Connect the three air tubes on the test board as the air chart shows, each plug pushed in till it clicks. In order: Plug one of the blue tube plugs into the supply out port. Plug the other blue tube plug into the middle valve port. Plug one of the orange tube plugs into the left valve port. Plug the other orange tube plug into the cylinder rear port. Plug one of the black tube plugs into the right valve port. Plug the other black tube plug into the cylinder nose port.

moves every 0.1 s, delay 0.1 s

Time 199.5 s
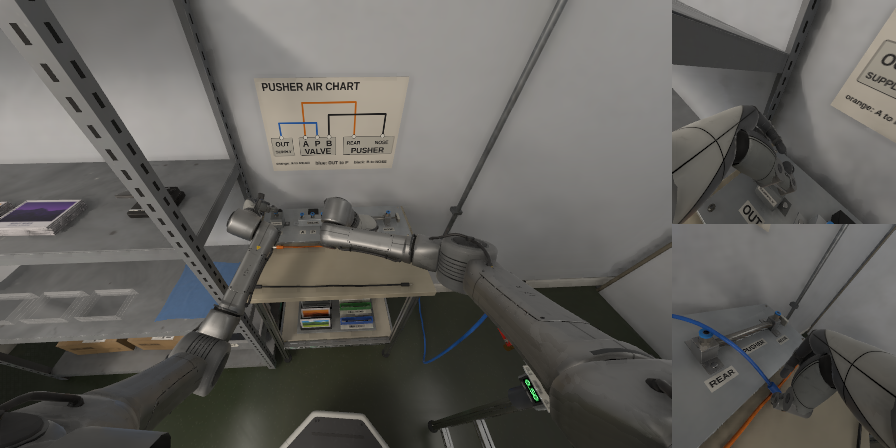C545 R525656390499599511593496537013t515530634i516572635m507547580r489543571e569597317 L438636413548558566582499442005t517465622i519434624m507453580r489456571e428637282 E503544

R501504499500502500500
R501505499500502500500e495499501
R501505499501503500500
R501504499501503500500
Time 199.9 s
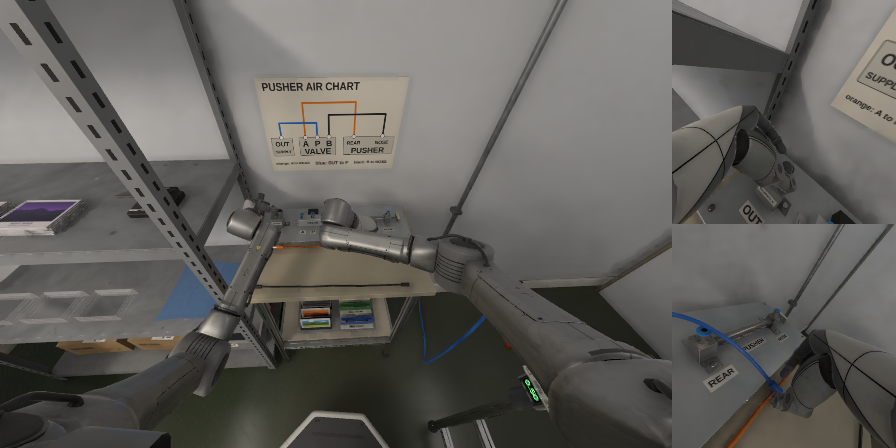C545 R525658390500599511594496535013t515530634i516572635m507547580r489543571e568597317 L438636413548558566582499442005t517465622i519434624m507453580r489456571e428637282 E503544

R501505499500503500500
R501504499500503500500
R501504499
R501505499501502500500
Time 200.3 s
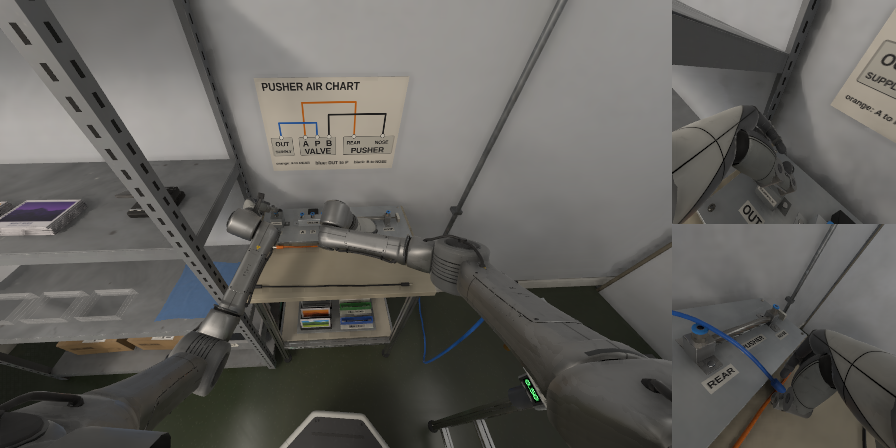C545 R525660391500599511595496531013t515530634i516572635m507547580r489543571e565598317 L438636413548558566582499442005t517465622i519434624m507453580r489456571e428637282 E503544

R501505499501503500500
R501502499500502500500
hold
hold
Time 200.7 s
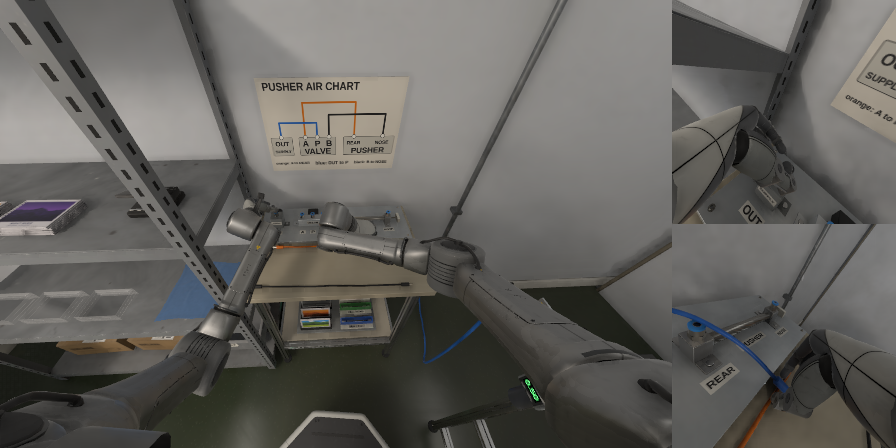C545 R525662391501599512596496527013t515530634i516572635m507547580r489543571e564599316 L438636413548558566582499442005t517465622i519434624m507453580r489456571e428637282 E503544

hold
R501499499
Rt501504500i500496500
hold
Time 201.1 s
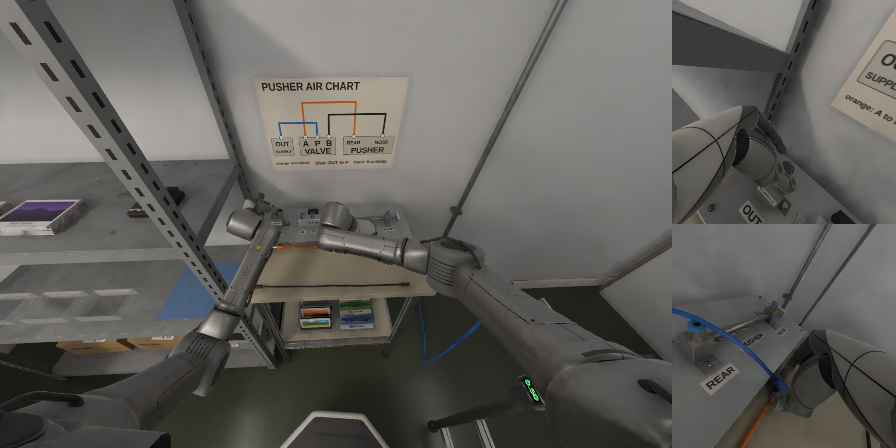C545 R525662391501599512596496527013t515530634i516572635m507547580r489543571e564599316 L438636413548558566582499442005t517465622i519434624m507453580r489456571e428637282 E503544

Rt500504500i500495500
Rt500503500i500495500
Rt501503500i501495500
Rt501504500i501495500
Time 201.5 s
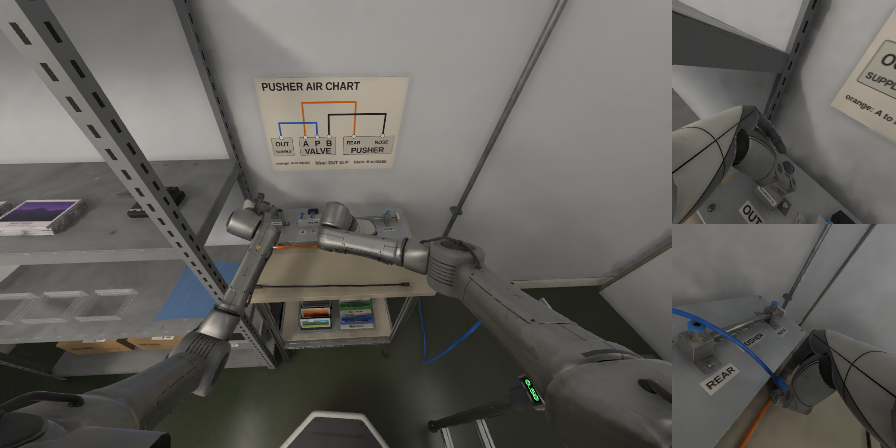C545 R525662391501599512596496527006t516534634i517566636m507547580r489543571e564599316 L438636413548558566582499442005t517465622i519434624m507453580r489456571e428637282 E503544

Ri501495500
Rt500504500i500495500
Rt500505499i500494498
Rt501511497i502488496m500500497r500500497
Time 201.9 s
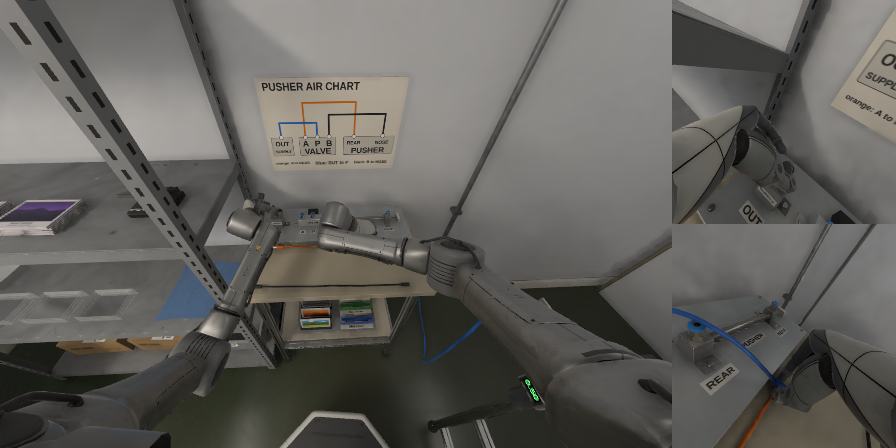C545 R525662391501599512596496527002t516536635i517562636m507547580r489543571e564599316 L438636413548558566582499442005t517465622i519434624m507453580r489456571e428637282 E503544

Rt502517495i503483494
Rt502517495m500500496r500500497
Rt502516495m500500497r500500497
Rt502516495m500500497r500500497
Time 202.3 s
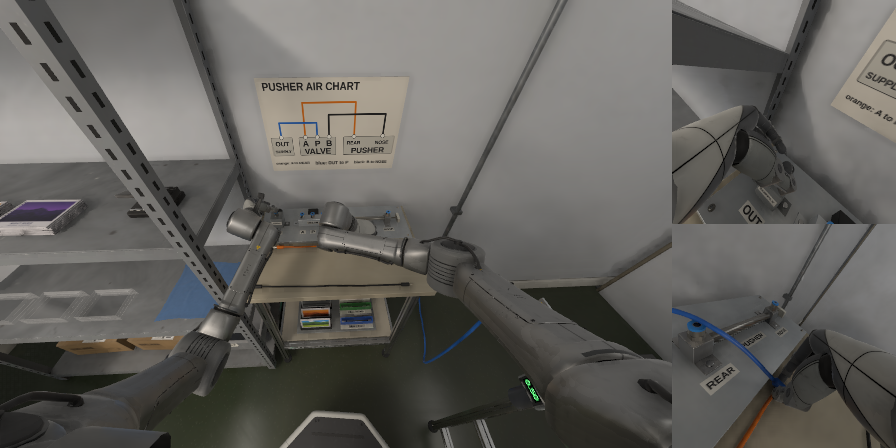C545 R525662391501599512596496527000t516537635i517561636m507547577r489543568e564599316 L438636413548558566582499442005t517465622i519434624m507453580r489456571e428637282 E503544

Rt502516495m500500497r500500497
Rt502516495m500500497r500501497
Rt502517495m500500497r500501497
Rt502517495m500500497r500501497
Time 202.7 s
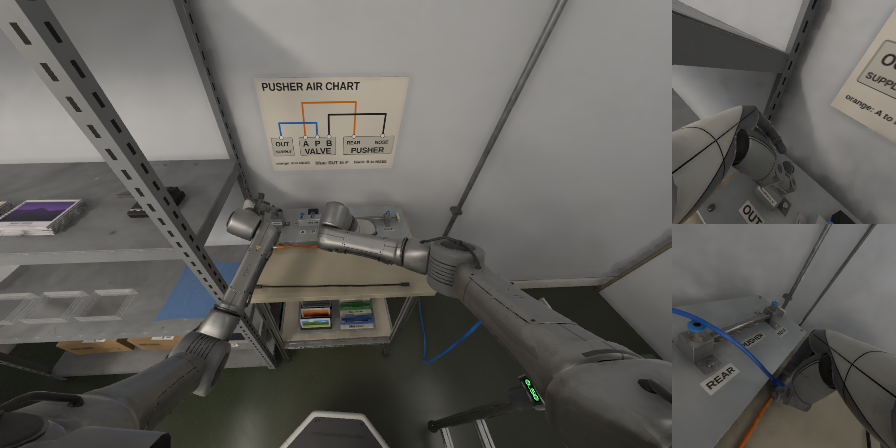C545 R525662391501599512596496527000t516537635i517561636m507547572r489544564e564599316 L438636413548558566582499442005t517465622i519434624m507453580r489456571e428637282 E503544

Rt502517495m500500497
R501499498t502517495m500501497r500501498
R501498498t502517495i503483494
R502496497499500500500t502517495r500502499
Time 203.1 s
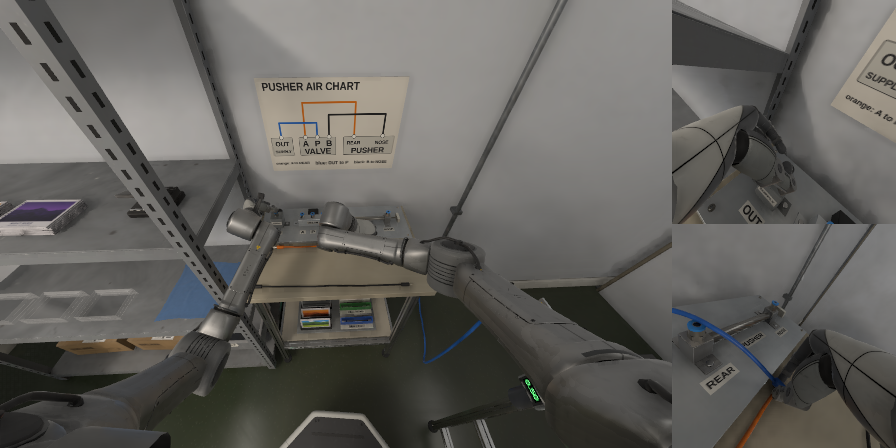C545 R525662391501599512596496527000t516537635i517561636m507547569r489545561e564599316 L438636413548558566582499442005t517465622i519434624m507453580r489456571e428637282 E503544

R502495496t502516495m500501499
R502495494499500499500t502516494
R503495493498500499500t502516494
R504494492498499499500t502516494
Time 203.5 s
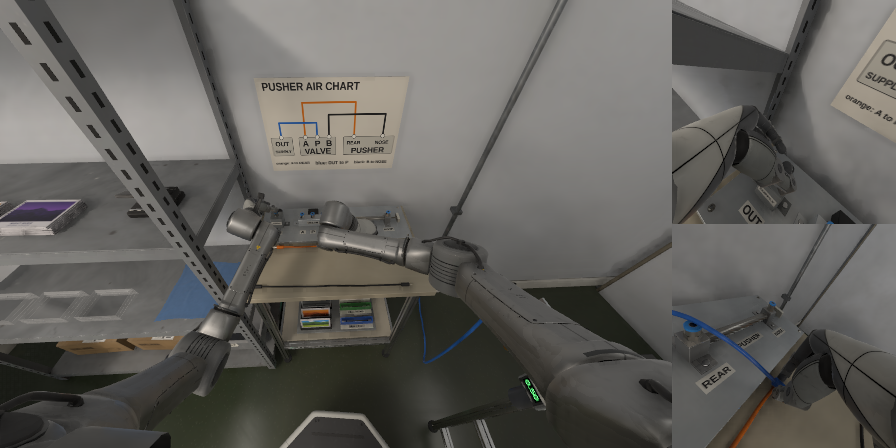C545 R526661389502599510596496528001t516538635i518561636m507549568r489547560e565599316 L438636413548558566582499442005t517465622i519434624m507453580r489456571e428637282 E503544

R505495490498499499500t502516495
R505496489497499500500t502516495
R506497488497499499500t502516495
R507498485496499499500t502517495
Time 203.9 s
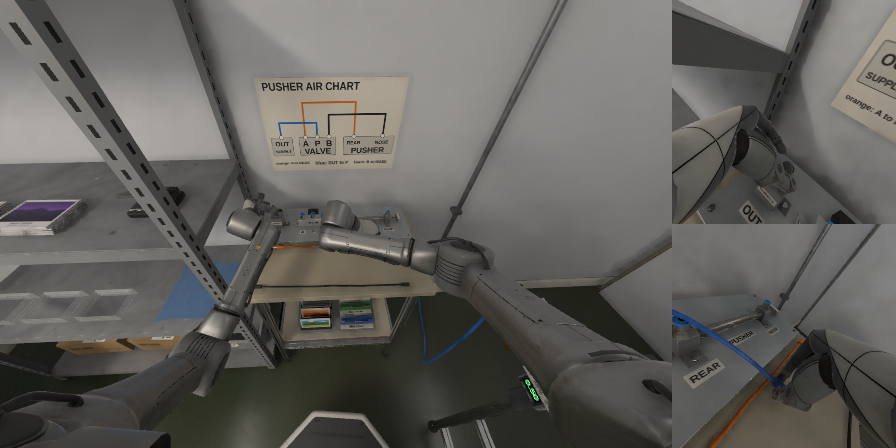C545 R527659386502600507596496529001t516537635i518561636m507549568r489547560e568599316 L438636413548558566581499442005t517465622i519434624m507453580r489456571e428637282 E503544

R508499482496499499500t502517495e511501498
R509500480496498499500t502517495
R510500478495497498500t502517495
R510501477495497498500t502517495
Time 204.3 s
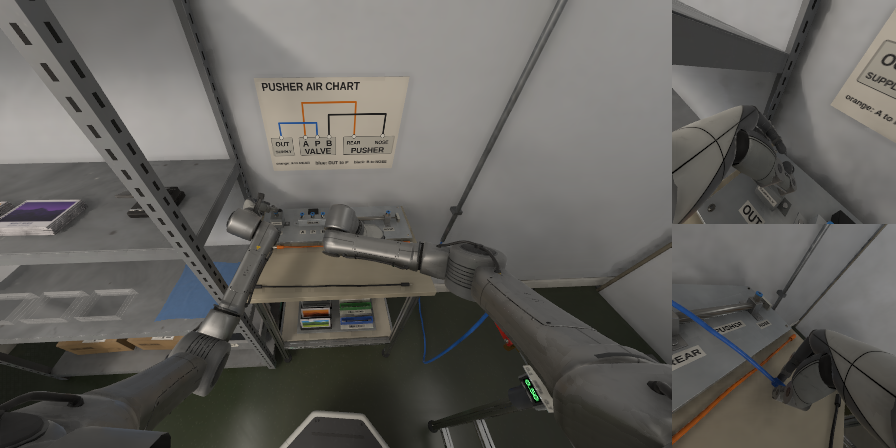C545 R531659378504600502595496532001t516538635i518561636m507549567r489547560e574600314 L438636413548558566581499442005t517465622i519434624m507453580r489456571e428637282 E503544

R510500478495498498500t502517494e513498499
R508501480495499498500t502517494e512491503
R508501482496499498500t502516494e511487505
R506501485497499499500t502516494e509489504
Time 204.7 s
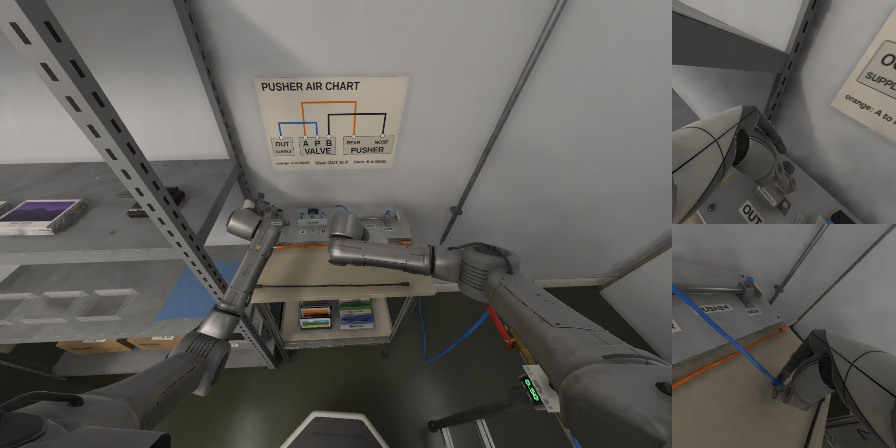C545 R534660369507600495594495535001t516538635i518561636m507549567r489547560e580600313 L438636413548558566581499442005t517465622i519434624m507453580r489456571e427637282 E503544

R506501486497499499500t502516495e507491503
R505502487497500499500t502516495e505493502
R505502488497500499500t502516495
R504502490t502516495e504497501
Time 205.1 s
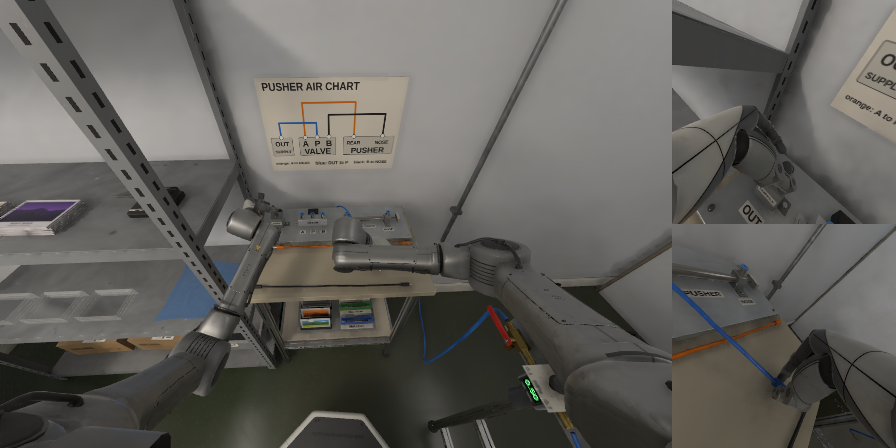C545 R537661363509599492593495536001t516537635i518561636m507549567r489547560e584596314 L438636413548558566582499442005t517465622i519434624m507453580r489456571e427637282 E503544

R504502491498500500500t502516495
R503501494t502516495
R502501495499500500500t502516495e500498501
Rt502516495
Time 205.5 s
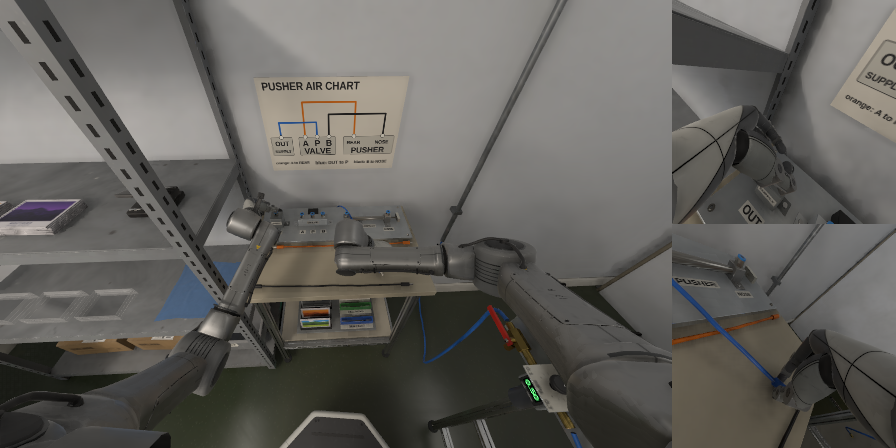C545 R538661360509599490593495536001t516537635i518561636m507549567r489547560e586596314 L438636413548558566582499442005t517465622i519434624m507453580r489456571e427637282 E503544

R501499498t502516495
Rt502516495
Rt502516495
Rt502516495
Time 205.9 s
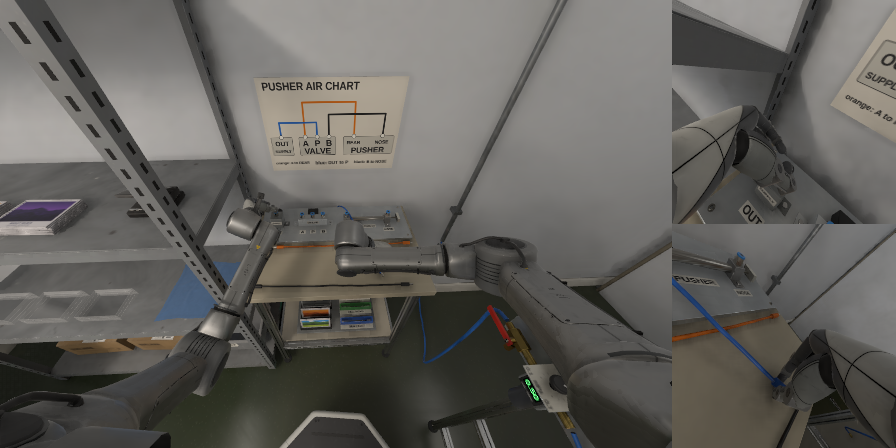C545 R538662360509599489593495536001t516537635i518561636m507549567r489547560e586595314 L438636413548558566582499442005t517465622i519434624m507453580r489456571e427637282 E503544

Rt502516495
Rt502515495i502485494
R500501499t501507499i501493498
R500503499t500499500i499500500e497495503
Ri500501500
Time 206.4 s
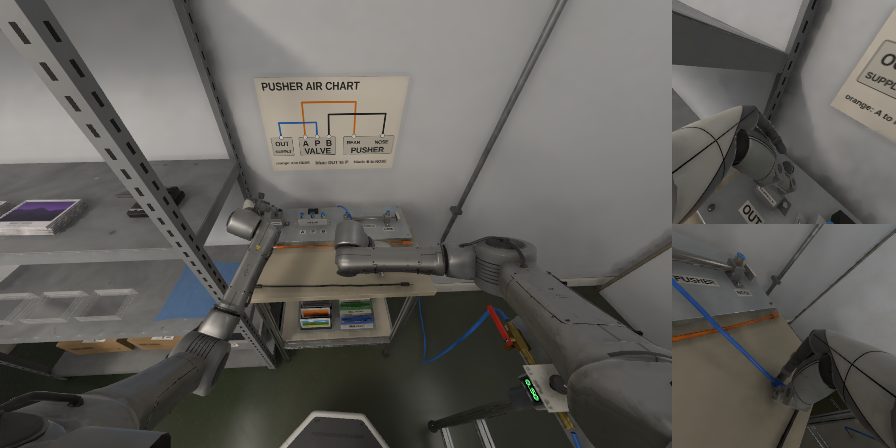C545 R538662360509599489593495536001t516537635i519561636m507549567r489547560e586595314 L438636413548558566582499442005t517465622i519434624m507453580r489456571e427637282 E503544

R501500499
Rt500500499i500501500
Rt500498500i500502500
Rt499495500i499506499m500499502r500499502
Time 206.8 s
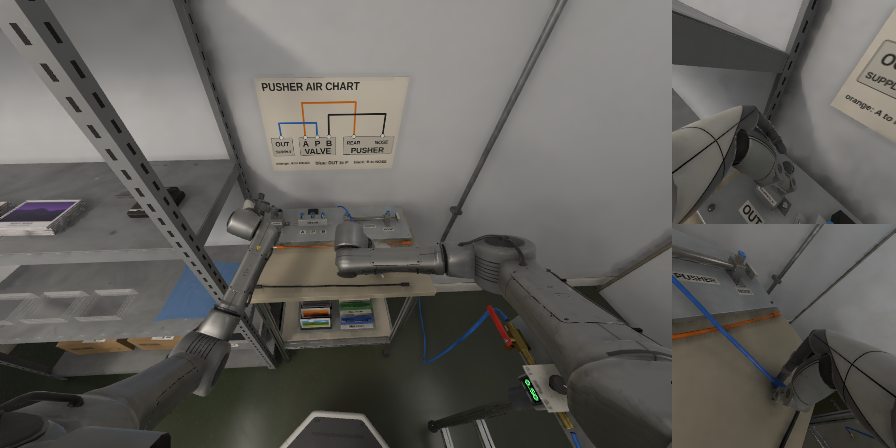C545 R538663360509599489593495536004t516536635i519563637m507549567r489547560e586594315 L438636413548558566582499442005t517465622i519434624m507453580r489456571e427637282 E503544

Rt499492500i499509499m500500502r500498505
Rt498491500i498510499m500499507r500497507
Ri499508500r500498507
Ri499504500m499500507r500499505
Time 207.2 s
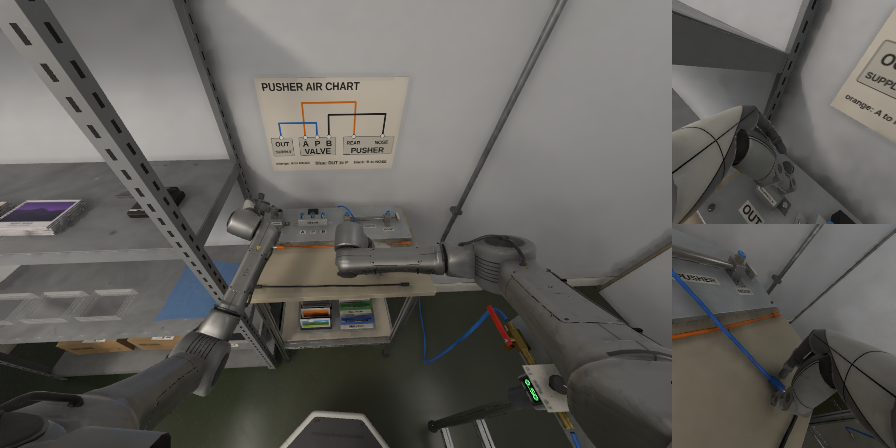C545 R538663360509599489593495536016t515528634i517572636m507548571r489545565e586594315 L438636413548558566582499442005t517465622i519434624m507453580r489456571e427637282 E503544

Rt500500499m499501504r500500503
Rt500501500m500500502r500500502
Rm500500502
hold
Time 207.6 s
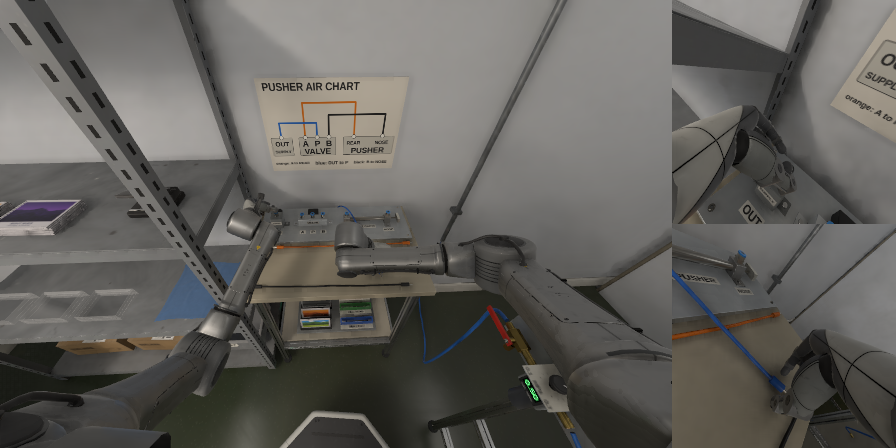C545 R538663360509599489593495536020t514526634i517576636m507548577r489544570e586594315 L438636413548558566582499442005t517465622i519434624m507453580r489456571e427637282 E503544

R500497500m500500502e499494504
R500494501501500500500
R499491503502499501500e500487506
R499490503503499501500m500499501e500484507
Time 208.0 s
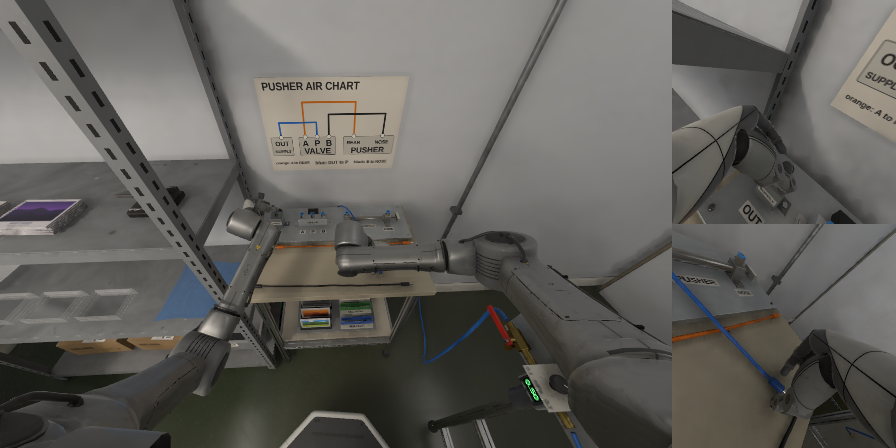C545 R538662360509599490593495536019t515526635i517576636m507548579r489544571e586592316 L438636413548558566582499442005t517465622i519434624m507453580r489456571e427637282 E503544

R498488505503499501500e499481508
R498487506503499502500e499480509
R497486510504500503500
R497487511504500503500
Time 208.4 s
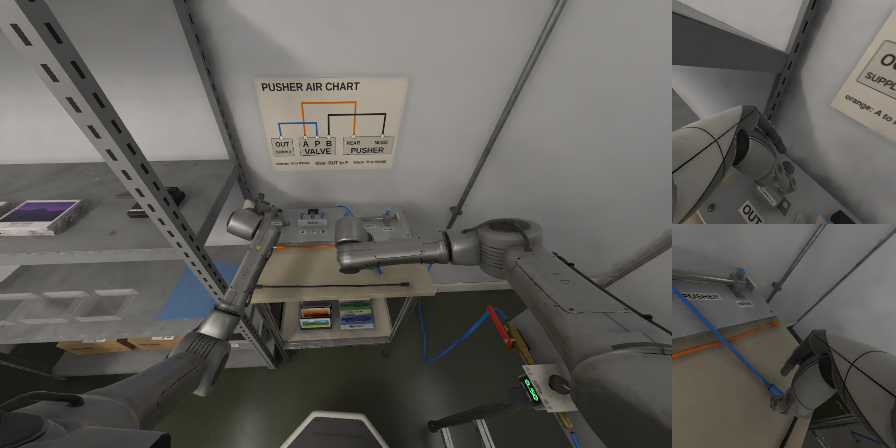C545 R537658363507600495593495538019t515526635i517576636m507547580r489544571e587585319 L438636413548558566582499442005t517465622i519434624m507453580r489456571e427637282 E503544

R495487514505499503500
R494486517506499503500
R492485521506499504500e495490505
R490485523507499505500
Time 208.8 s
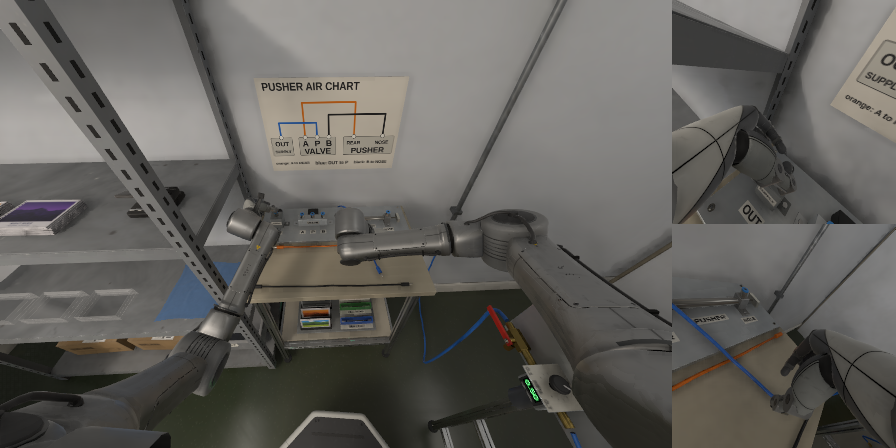C545 R535652370503600502592497538019t515526635i517576636m507547580r489544571e586582320 L438636413548558566582499442005t517465622i519434624m507453580r489456571e427637282 E503544

R489488524507499505500
R489491525507499504500
R490494526506499504500
R490497525506499504500
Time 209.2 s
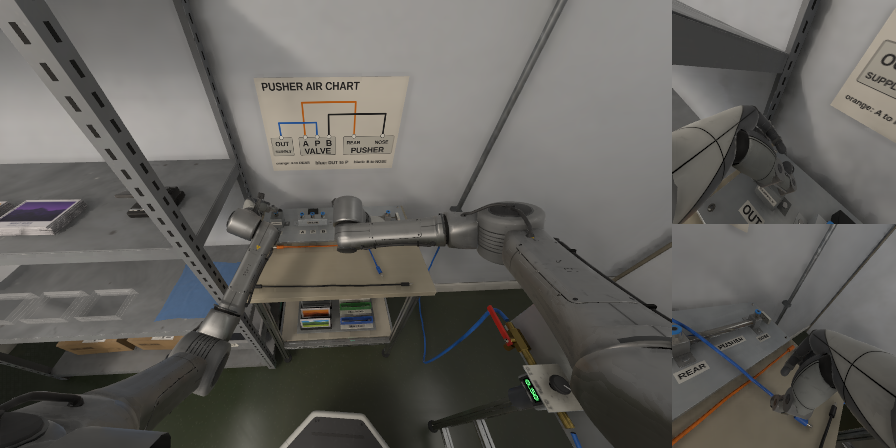C545 R530647381497599511592499539019t515526635i517576636m507547580r489544571e583579322 L438636413548558566582499442005t517465622i519434624m507453580r489456571e427637282 E503544

R491500525505500503500
R492501524505500503500
R491501523505500503500
R492501522505500502500
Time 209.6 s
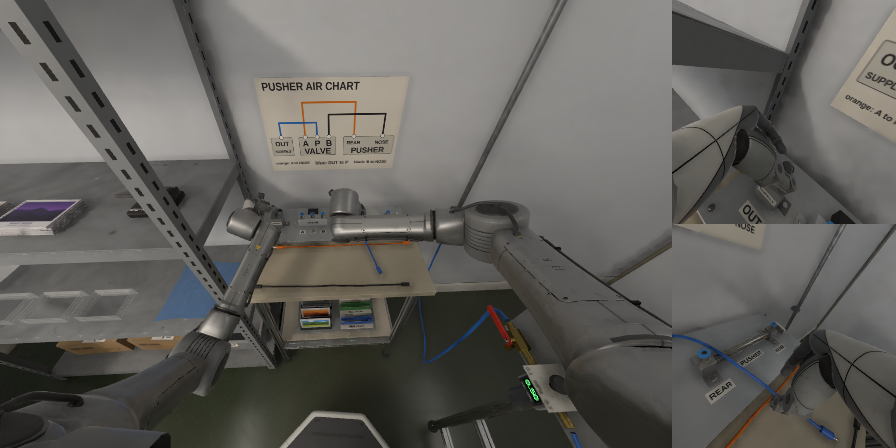C545 R526647392492598517592501539019t515526635i517576636m507547580r489544571e578579323 L438636413548558566582499442005t517465622i519434624m507453580r489456571e428637282 E503544

R493502520504500502500
R494503518504500502500
R495503515
R496502513503500501500
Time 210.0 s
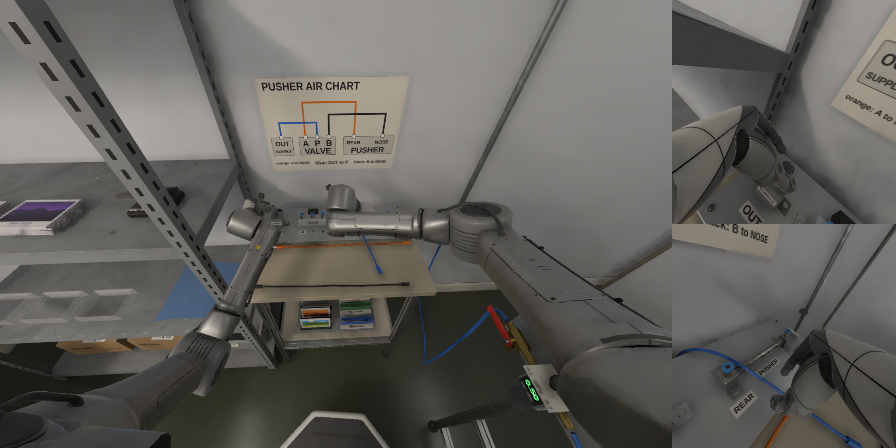C545 R522648402489597522592501539019t515526635i517576636m507547580r489544571e571580324 L438636413548558566582499442005t517465622i519434624m507453580r489456571e428637282 E503544

R496502511
R497501507
R499500503
hold
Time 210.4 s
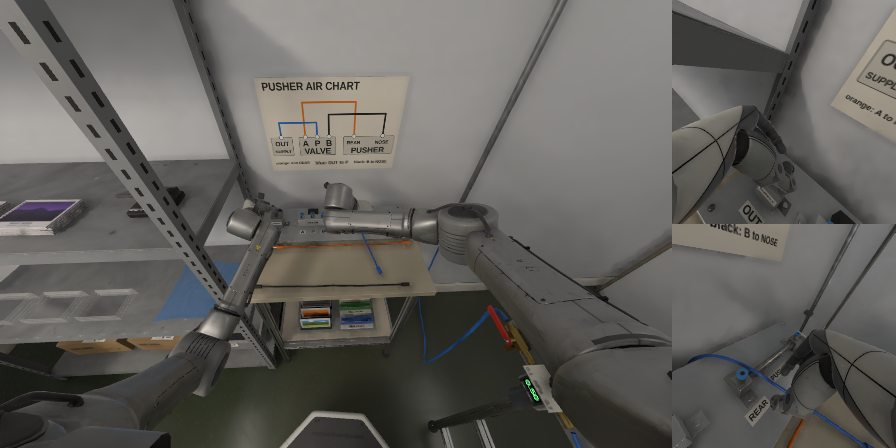C545 R520650407488596524592501539019t515526635i517576636m507547580r489544571e566581324 L438636413548558566582499442005t517465622i519434624m507453580r489456571e428637282 E503544

hold
hold
hold
R502502500
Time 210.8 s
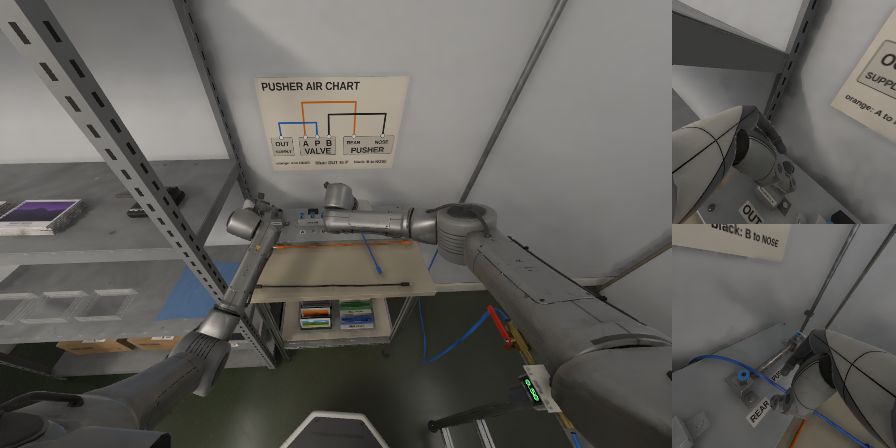C545 R520650407488596524592501539019t515526635i517576636m507547580r489544571e566581324 L438636413548558566582499442005t517465622i519434624m507453580r489456571e427637282 E503544

R503504502499501500500
R504506504
R505507505499501500500
R505509503499501499500
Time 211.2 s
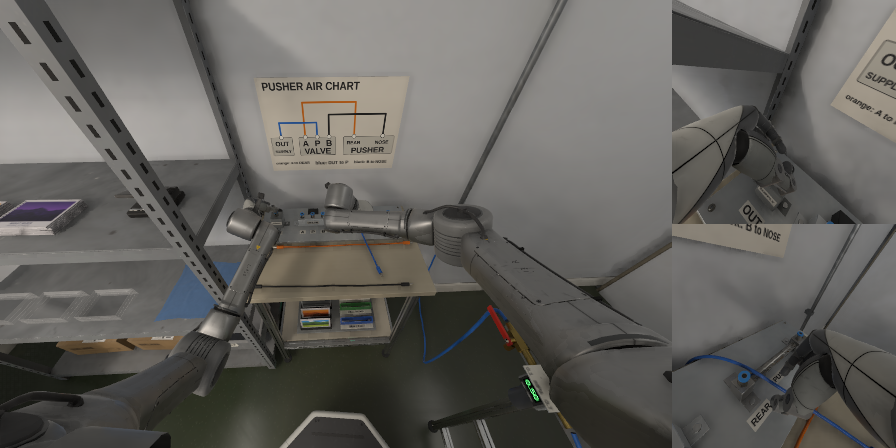C545 R521652409489597523592502539019t515526635i517576636m507547580r489544571e564582324 L438636413548558566582499442005t517465622i519434624m507453580r489456571e428637282 E503544

R504510502
R502509501
R502508500
R502506499
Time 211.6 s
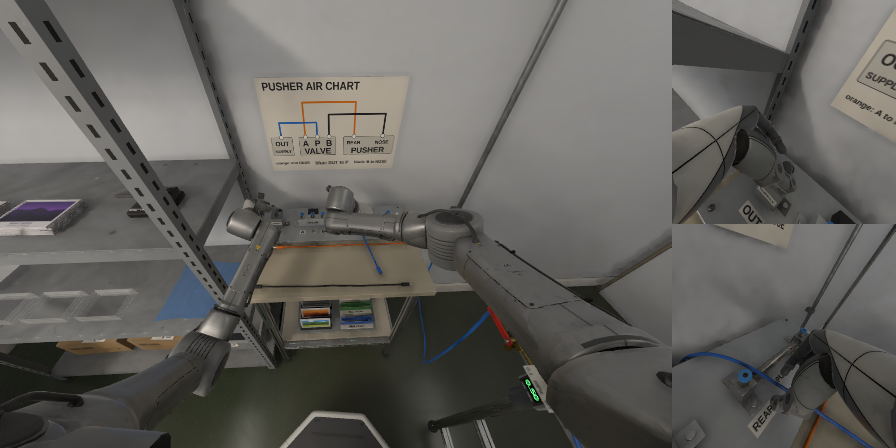C545 R522656410490597522593501538019t515526635i517576636m507547580r489544571e561584323 L438636413548558566582499442005t517465622i519434624m507453580r489456571e428637282 E503544

R501504498
R501502498
hold
hold
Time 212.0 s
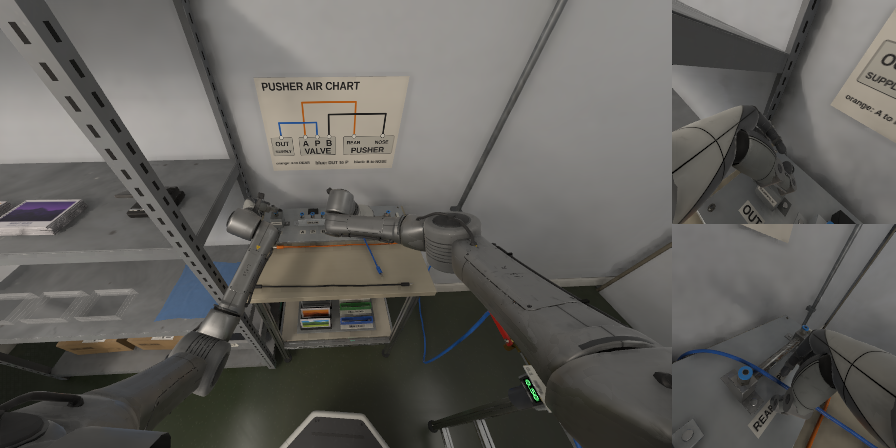C545 R522658410490597522593501538019t515526635i517576636m507547580r489544571e560586322 L438636413548558566582499442005t517465622i519434624m507453580r489456571e428637282 E503544

hold
Rt501505500i500496500
Rt501506500i500494500
Rt501506500i500494500
Rt501505500i500494500
Rt501505500i500494500
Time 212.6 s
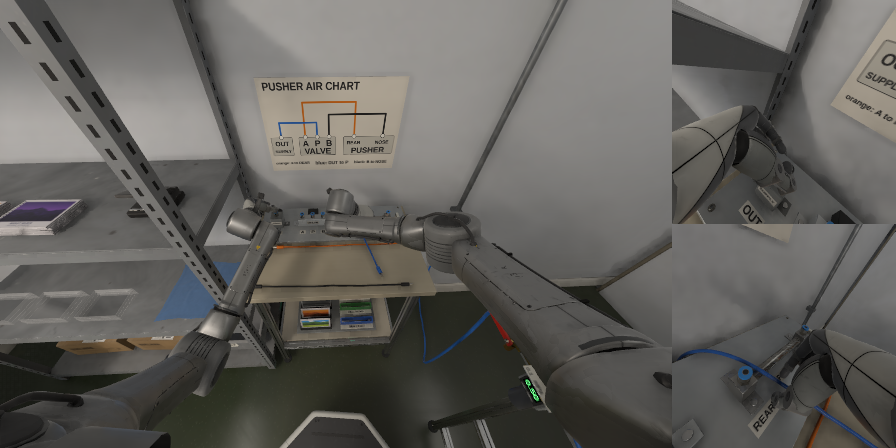C545 R522659410490597522593501538011t515532635i517571636m507547580r489544571e560586322 L438636413548558566582499442005t517465622i519434624m507453580r489456571e428637282 E503544

Rt501505500i500494500
Rt501505500i501494500
Rt501505500i501494500
Rt501505500i501494500
